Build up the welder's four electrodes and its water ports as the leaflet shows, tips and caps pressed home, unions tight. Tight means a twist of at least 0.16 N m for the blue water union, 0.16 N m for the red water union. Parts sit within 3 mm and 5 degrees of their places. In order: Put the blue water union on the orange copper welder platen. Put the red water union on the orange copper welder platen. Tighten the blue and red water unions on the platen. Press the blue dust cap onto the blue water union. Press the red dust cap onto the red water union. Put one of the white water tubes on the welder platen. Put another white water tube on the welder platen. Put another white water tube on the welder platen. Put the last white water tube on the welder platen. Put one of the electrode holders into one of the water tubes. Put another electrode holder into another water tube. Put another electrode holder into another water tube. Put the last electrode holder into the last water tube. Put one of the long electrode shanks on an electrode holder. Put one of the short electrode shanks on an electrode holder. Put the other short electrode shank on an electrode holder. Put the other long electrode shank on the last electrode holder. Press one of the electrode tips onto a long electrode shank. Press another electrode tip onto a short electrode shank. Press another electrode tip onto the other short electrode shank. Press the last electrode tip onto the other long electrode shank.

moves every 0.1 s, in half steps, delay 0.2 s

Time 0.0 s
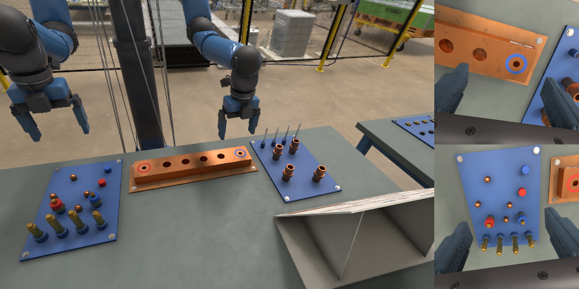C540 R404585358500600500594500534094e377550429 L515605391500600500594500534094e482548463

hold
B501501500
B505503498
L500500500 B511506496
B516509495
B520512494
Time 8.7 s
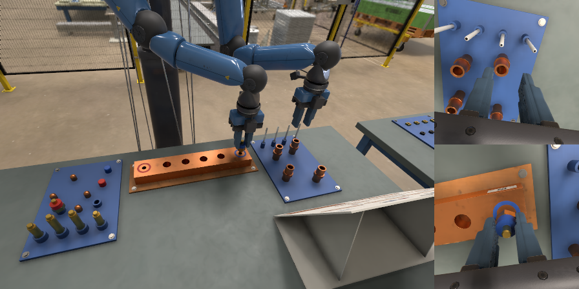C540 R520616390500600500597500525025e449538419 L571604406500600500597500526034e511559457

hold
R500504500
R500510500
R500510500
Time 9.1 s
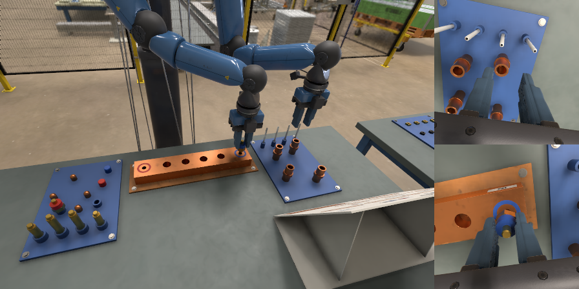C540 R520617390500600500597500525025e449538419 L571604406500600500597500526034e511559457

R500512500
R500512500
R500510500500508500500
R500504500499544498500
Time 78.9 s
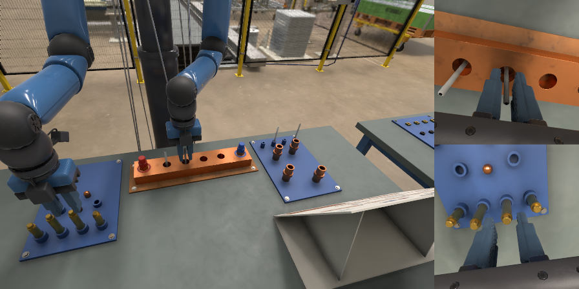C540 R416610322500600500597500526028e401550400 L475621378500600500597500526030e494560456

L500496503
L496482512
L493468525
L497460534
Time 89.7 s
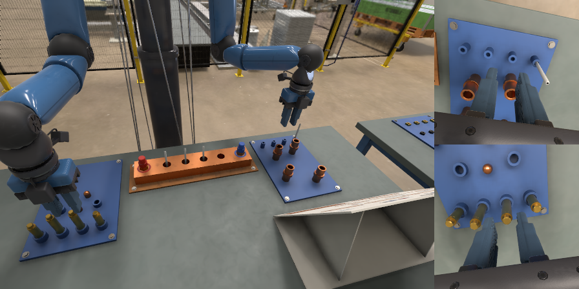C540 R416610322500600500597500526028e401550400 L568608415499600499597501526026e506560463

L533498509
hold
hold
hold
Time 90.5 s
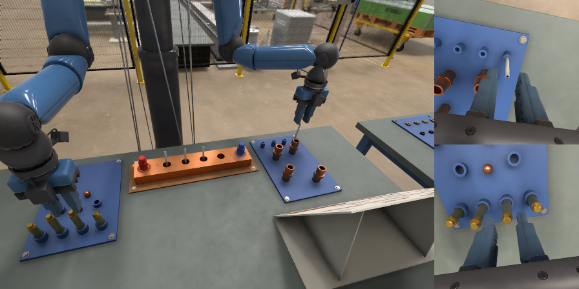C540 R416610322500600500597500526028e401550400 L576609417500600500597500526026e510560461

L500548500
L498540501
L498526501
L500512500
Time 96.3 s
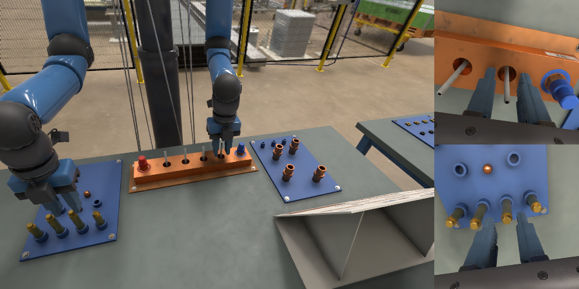C540 R416610322500600500597500526028e401550400 L504621385500600500597500526030e498561464

L543488453
L560490478
L575494506
L586494528
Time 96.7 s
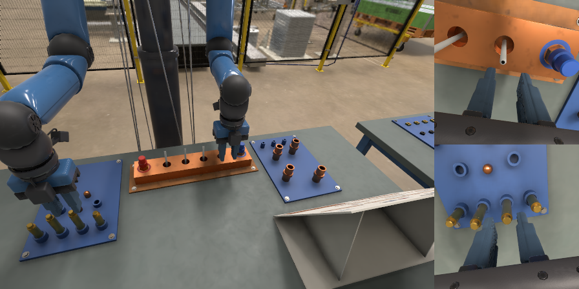C540 R416610322500600500597500526028e401550400 L511618376500600500597500526036e500560455

L594494540
L594496544
L593496545
L590494545
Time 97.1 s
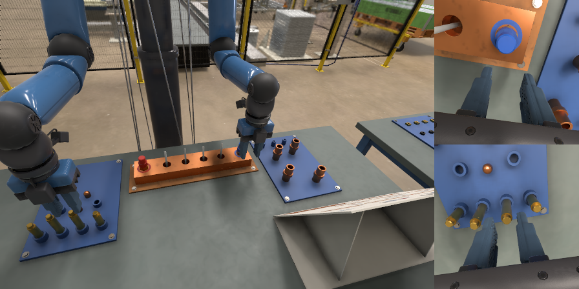C540 R416610322500600500597500526028e401550400 L531617382499600500597501526038e502560457

L583496542
L562496532
L539496521
L520498511
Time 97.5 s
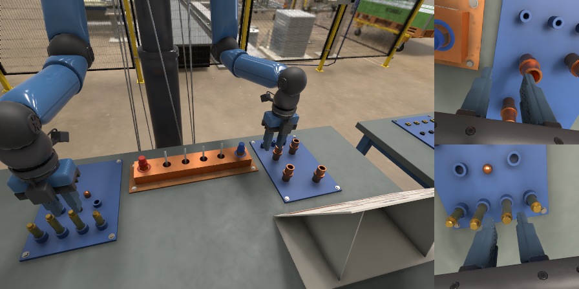C540 R416610322500600500597500526028e401550400 L550616391499600500597501526038e505560458

hold
hold
hold
hold
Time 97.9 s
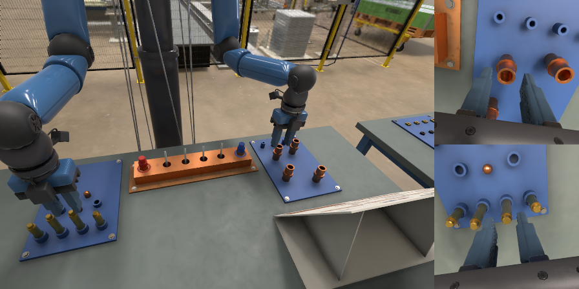C540 R416610322500600500597500526028e401550400 L554616393500600500597500526038e506560457

L500516500
L500532500
L498534501
L498528501
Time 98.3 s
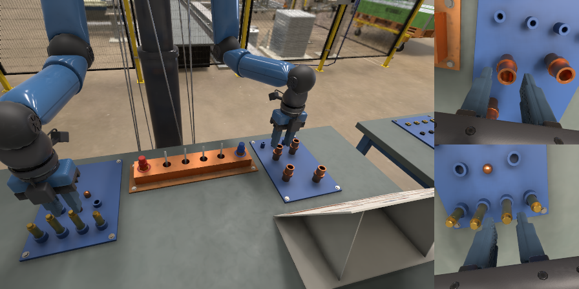C540 R416610322500600500597500526028e401550400 L554618393500600500597500526038e506560457

L500516500
hold
hold
L500498503500500500475
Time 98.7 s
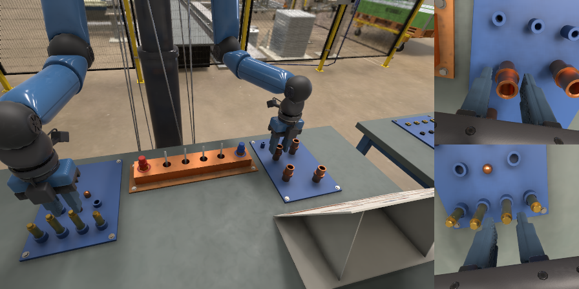C540 R416610322500600500597500526028e401550400 L554623393500600500597500526038e506560457

hold
L500500500
hold
hold
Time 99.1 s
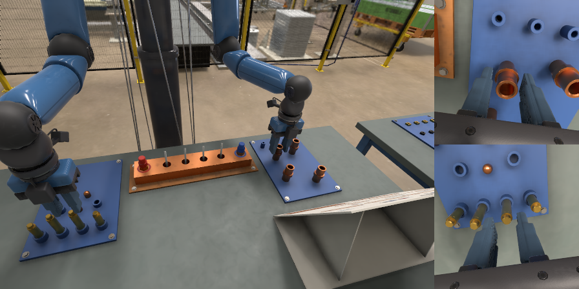C540 R416610322500600500597500526028e401550400 L553623394500600500597500526024e506560457

hold
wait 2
L492482496
L481466491
L456456482
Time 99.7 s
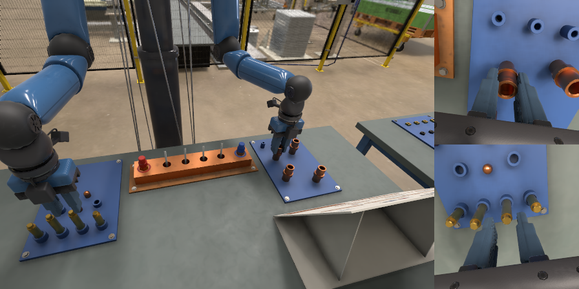C540 R416610322500600500597500526028e401550400 L553622393500600500597500526024e506560457

L433454474
L418460467
L412470464
L409476464
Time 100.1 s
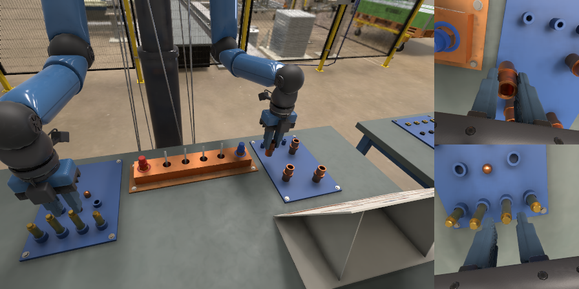C540 R416610322500600500597500526028e401550400 L539613387500600500597500526024e503560458

L407476465
L408476469
L406478473
L404478477
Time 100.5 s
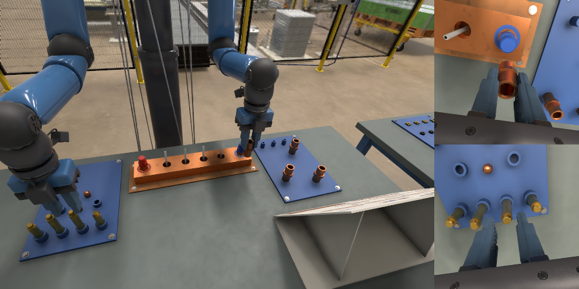C540 R416610322500600500597500526028e401550400 L519608380500600500597500526024e500560457

L403476480
L403476483
L400476487
L401478491
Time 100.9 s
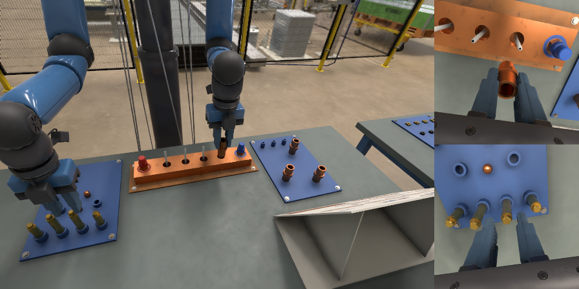C540 R416610322500600500597500526028e401550400 L497603375500600500597499526024e497560454

L402480493
L405482493
L413488495
L436496496
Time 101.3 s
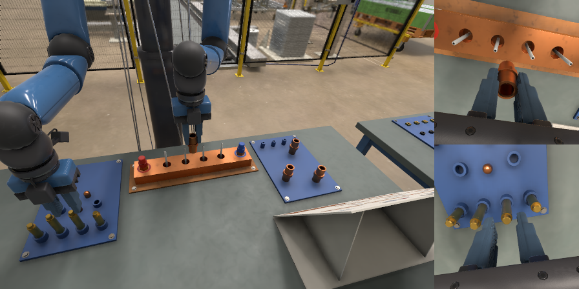C540 R416610322500600500597500526028e401550400 L476599374501600500597499526024e493559449

L462504498
L483504497
hold
hold
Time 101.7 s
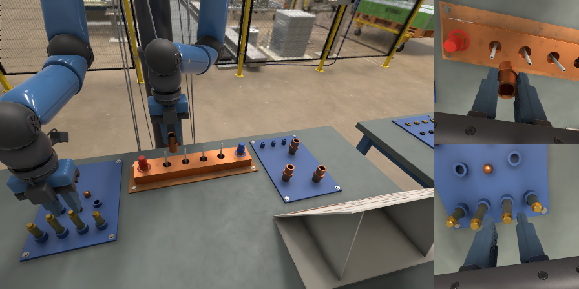C540 R416610322500600500597500526028e401550400 L466599373500600500597500526024e490558447

hold
L483500504
L467500506
L470502506
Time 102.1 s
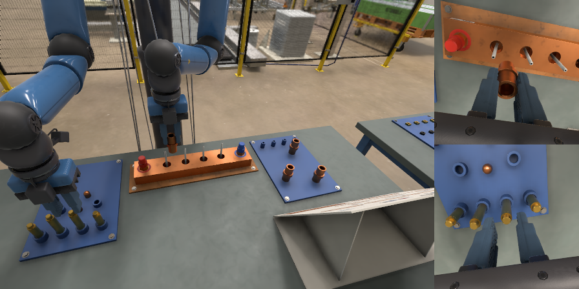C540 R416610322500600500597500526028e401550400 L465599373500600500597500526024e490558447

L479504505
L491510504
L498516501
L501534502
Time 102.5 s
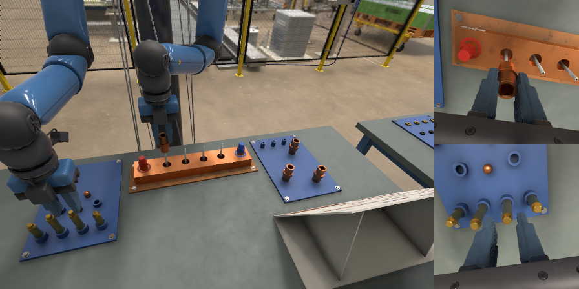C540 R416610322500600500597500526028e401550400 L460601374500600500597500526024e488558447

L501548502
L500552500
L500548500
L498540501
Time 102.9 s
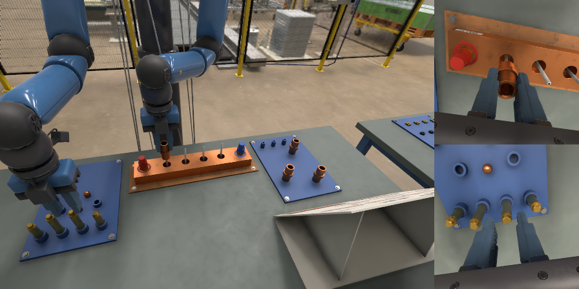C540 R416610322500600500597500526028e401550400 L460611374500600501597500526024e489558448

L498530501
L500528500
L501526502
L500514500
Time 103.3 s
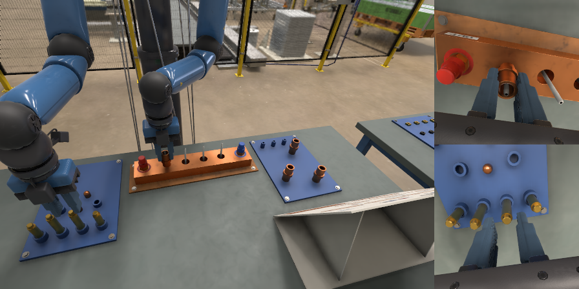C540 R416610322500600500597500526028e401550400 L460619374500600501597500526024e489558448

L500504500
hold
hold
hold
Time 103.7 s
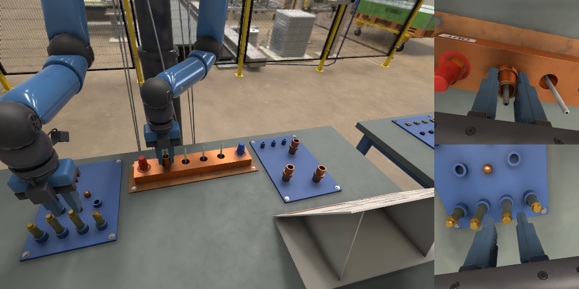C540 R416610322500600500597500526028e401550400 L460621374500600500597500526024e489558448

hold
hold
L500498500
hold
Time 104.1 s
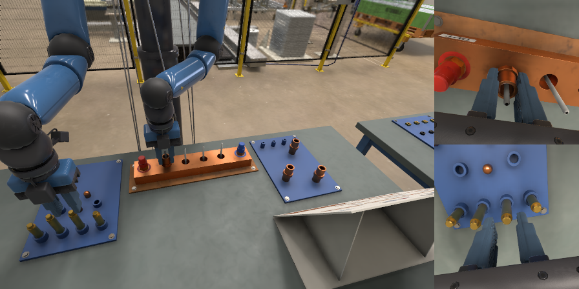C540 R416610322500600500597500526028e401550400 L460621374500600500597500526024e489558448

hold
hold
L500500500500500500514
hold
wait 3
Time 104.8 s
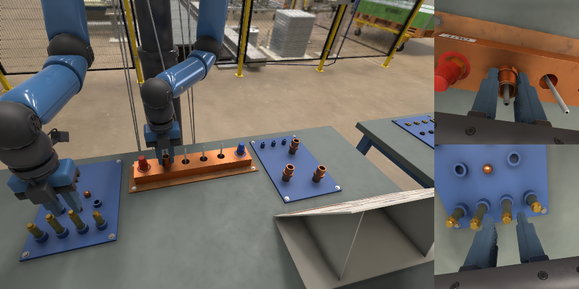C540 R416610322500600500597500526028e401550400 L460621374500600500597500526035e489558448

hold
L503500493
L507500475
L517500459
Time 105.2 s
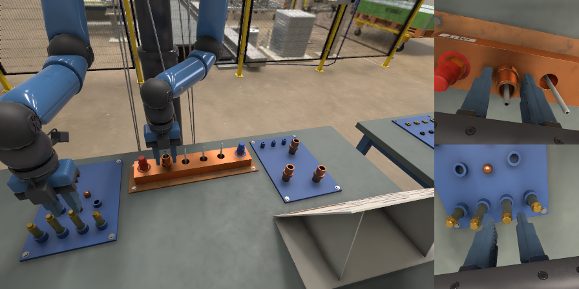C540 R416610322500600500597500526028e401550400 L460621374500600501597500526038e489558448

L537498452
L562496456
L585494468
L601494483
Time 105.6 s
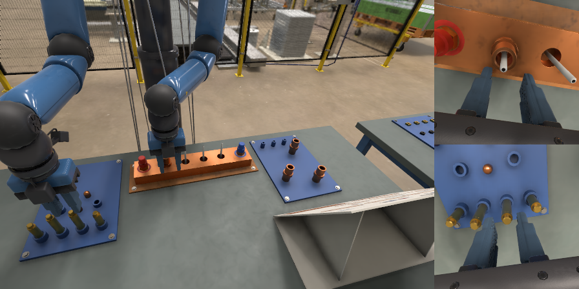C540 R416610322500600500597500526028e401550400 L468621364500600501597500526038e489556441

L609492495
L610492504499500498500
L609494509
L610494511
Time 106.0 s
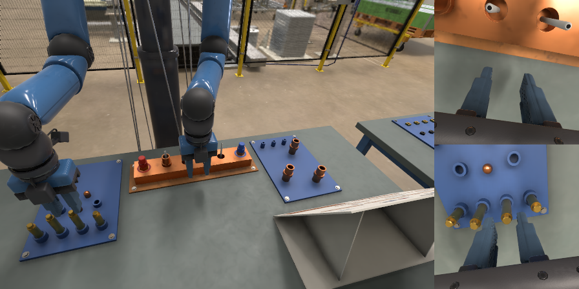C540 R416610322500600500597500526028e401550400 L492620362499600500597500526038e496557441

L610492514
L610492514
L610494514
L611494515
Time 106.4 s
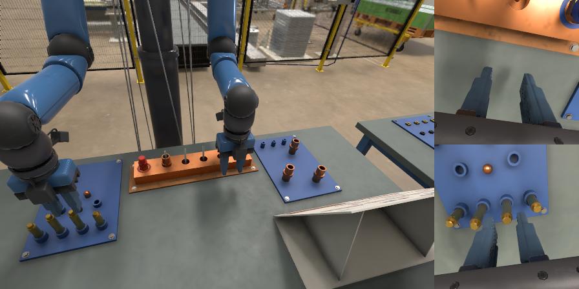C540 R416610322500600500597500526028e401550400 L516618364500600500597500526038e502557443

L611492515
L607492513
L604494513
L593494511
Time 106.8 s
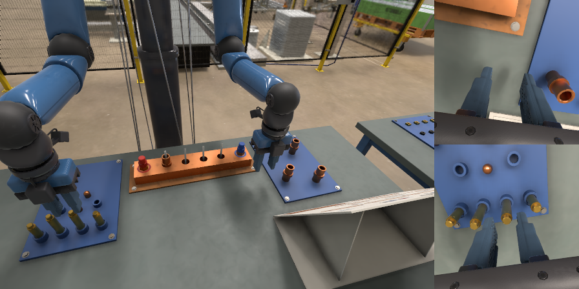C540 R416610322500600500597500526028e401550400 L541617368499600500597501526038e509556441

L566494507
L539496504
L517498503
hold
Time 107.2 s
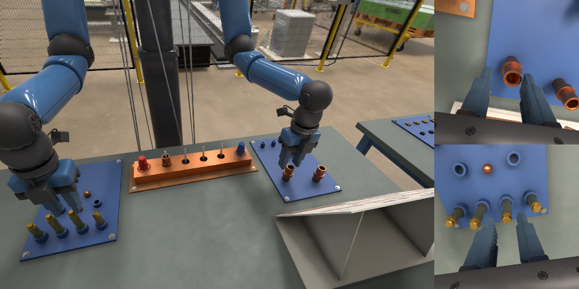C540 R416610322500600500597500526028e401550400 L556616369500600500597500526038e516554438

hold
hold
L500516500
L500532500
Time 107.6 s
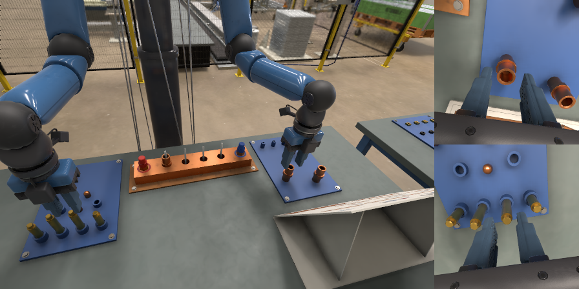C540 R416610322500600500597500526028e401550400 L557616369500600500597500526038e516554438

L500532500
L499526498
L500516500
L498504501
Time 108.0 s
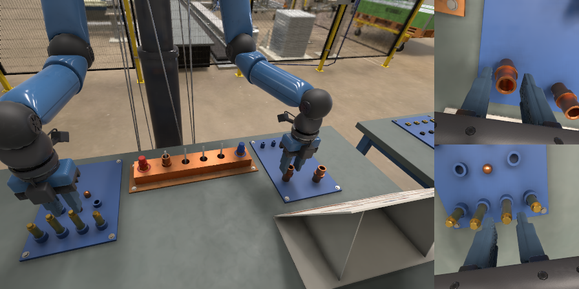C540 R416610322500600500597500526028e401550400 L557623369500600500597500526038e516553437

hold
L498500501500500500475
hold
hold
hold
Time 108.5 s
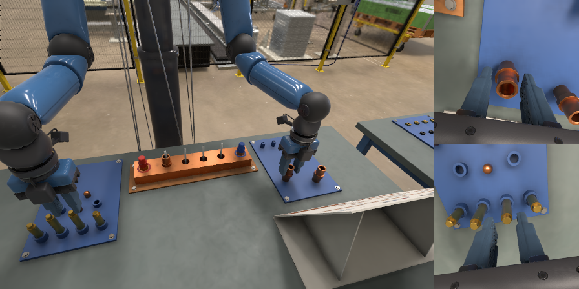C540 R416610322500600500597500526028e401550400 L557623369500600500597500526038e516553437

hold
L500498500
hold
hold
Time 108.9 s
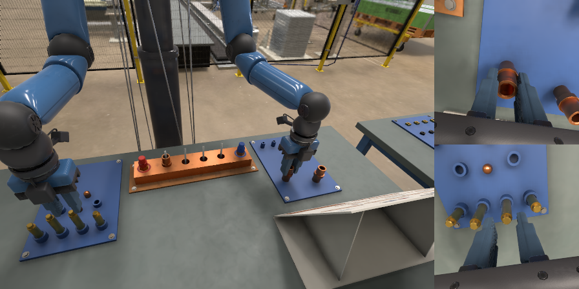C540 R416610322500600500597500526028e401550400 L557623369500600500597500526024e516553437

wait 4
L486482500
L466466500
L437460500
L411460499
L400464499
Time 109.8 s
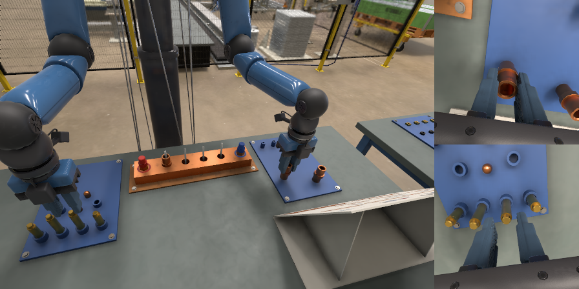C540 R416610322500600500597500526028e401550400 L552619369500600500597500526024e512555440

L396468497
L394470498
L394472498
L393474501
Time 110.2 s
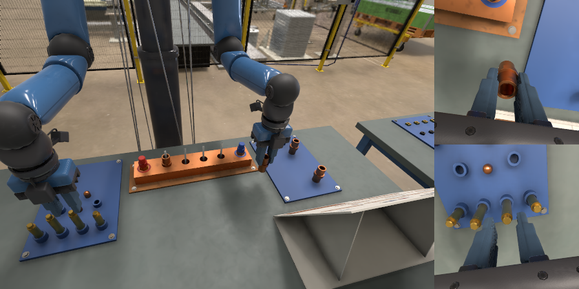C540 R416610322500600500597500526028e401550400 L529611369501600500597499526024e504558445

L393474507
L393472511
L395472517
L398474525
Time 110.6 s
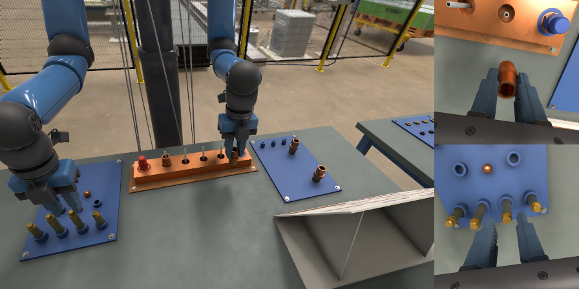C540 R416610322500600500597500526028e401550400 L505605370501600500597499526024e498559449

L409476530
L433482527
L458488520
L480494509
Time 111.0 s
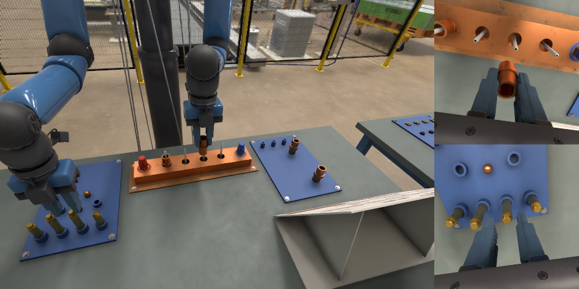C540 R416610322500600500597500526028e401550400 L485600375501600500597499526024e495560453

L495498503
hold
hold
L482500503
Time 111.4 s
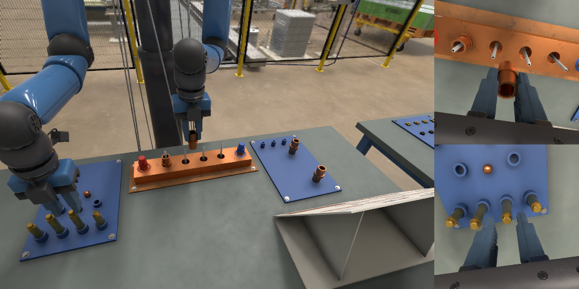C540 R416610322500600500597500526028e401550400 L481599377500600500597500526024e494560453

L467502506
L469502505
L479504505
L490510502
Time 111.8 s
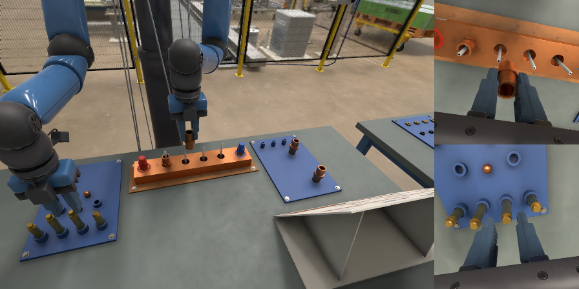C540 R416610322500600500597500526028e401550400 L476600378500600500597499526024e493560453

L498518501
L500534500
L500548500
L501552502
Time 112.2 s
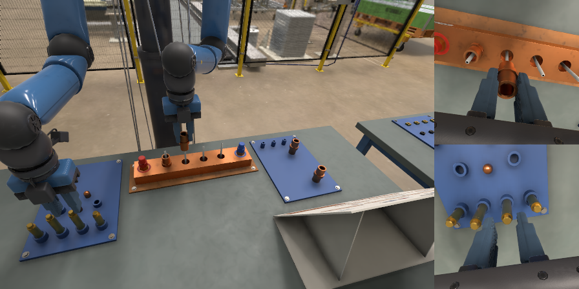C540 R416610322500600500597500526028e401550400 L474603378500600500597500526024e493560454

L501548502
L500538500
L500530500
L500528500
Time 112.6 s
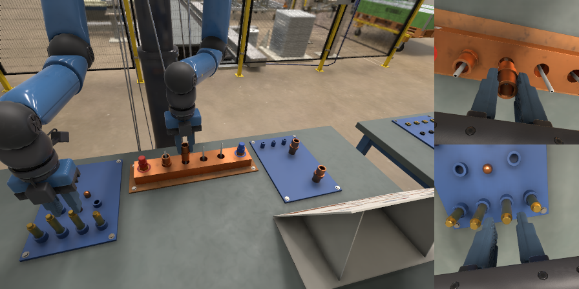C540 R416610322500600500597500526028e401550400 L474615378500600501597500526024e494560455

L498528501
L498516501
hold
hold
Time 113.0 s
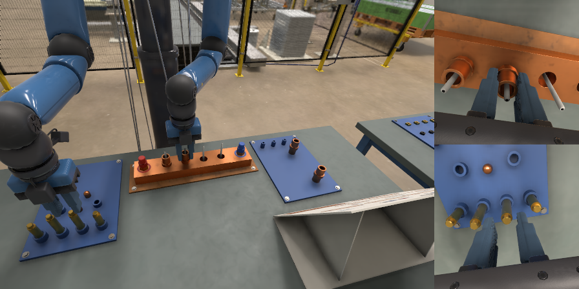C540 R416610322500600500597500526028e401550400 L474621378500600500597500526024e494560455

L500500500500500500513
hold
hold
hold
hold
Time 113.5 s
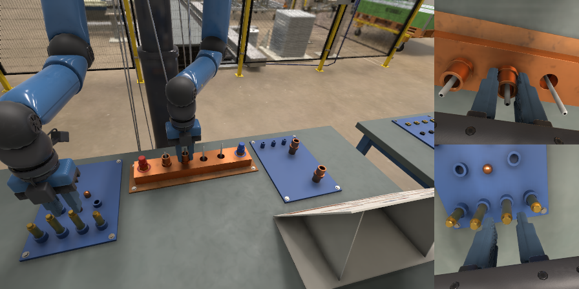C540 R416610322500600500597500526028e401550400 L474621378500600500597500526034e494560455

hold
L503490493
L506474481
L512462472
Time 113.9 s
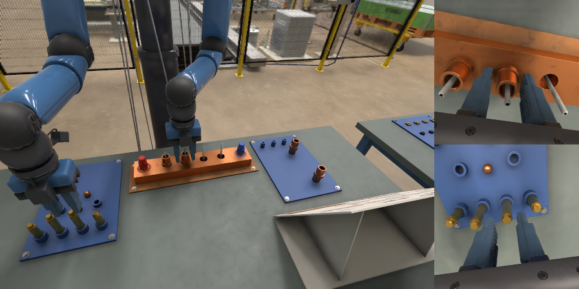C540 R416610322500600500597500526028e401550400 L475621377500600500597500526037e494560455

L518458470
L538466478
L569484498
L593496511
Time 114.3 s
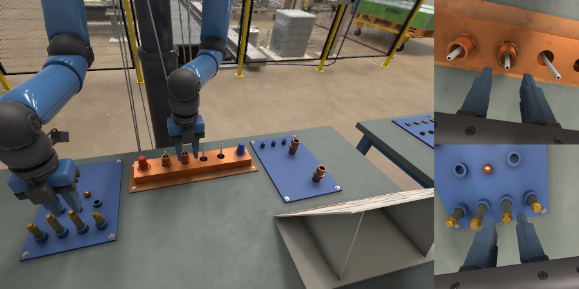C540 R416610322500600500597500526028e401550400 L480613372500600500597500526037e494559450

L603502518
L605504522
L606504523
L605504524
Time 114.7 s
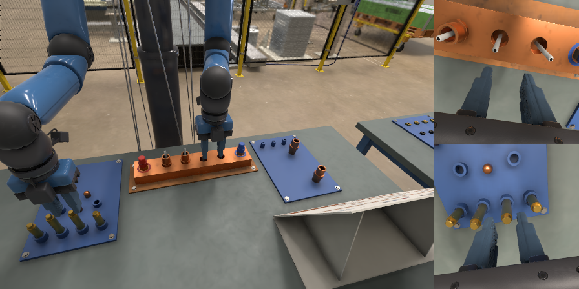C540 R416610322500600500597500526028e401550400 L502612375499600500597500526037e498560454

L603504528
L603504533
L601504537
L602506541
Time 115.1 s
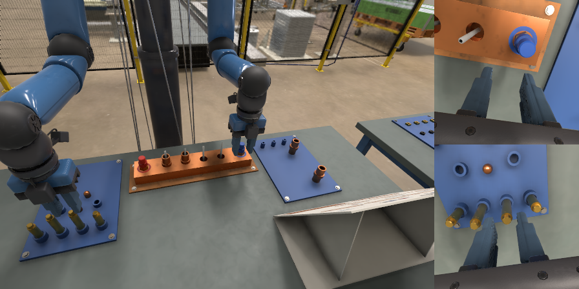C540 R416610322500600500597500526028e401550400 L525613381499600500597501526037e501560457

L601506544
L597504544
L596504547
L596504547
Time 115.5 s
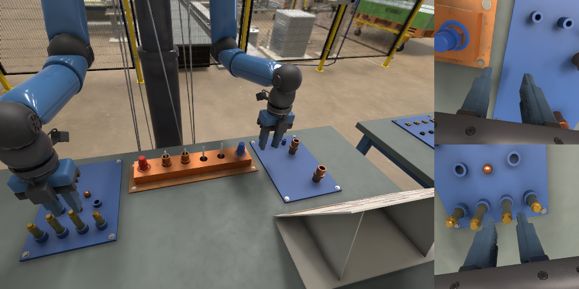C540 R416610322500600500597500526028e401550400 L547614390499600500597501526037e504560458

L593504545
L575502538
L553502527
L531502517
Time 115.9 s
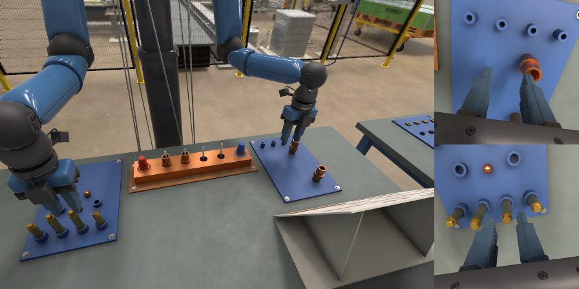C540 R416610322500600500597500526028e401550400 L567615400499600500597501526037e510559456

hold
hold
hold
hold
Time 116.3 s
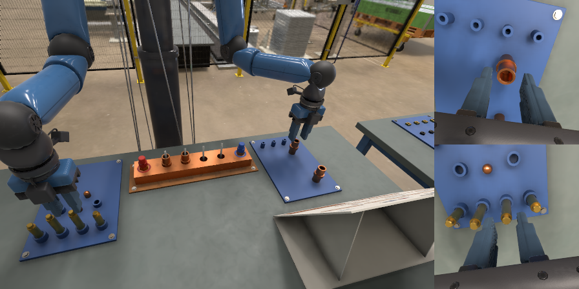C540 R416610322500600500597500526028e401550400 L571616402500600500597500526037e512559456

hold
hold
hold
L500500500
hold
